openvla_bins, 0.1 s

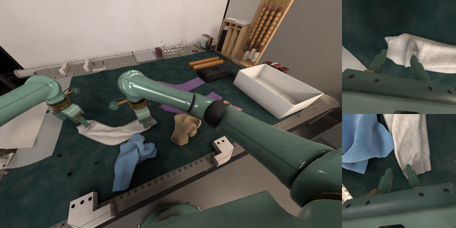R -122 39 519, 0 64 76, -47 -67 57, 33. L -438 43 556, 0 65 76, 93 28 -24, 56. Base. Camera 1290, 0 -65 -76

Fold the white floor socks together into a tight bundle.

133 122 123 128 134 135 82 128 126 127 128 128 128 142 128 128 128
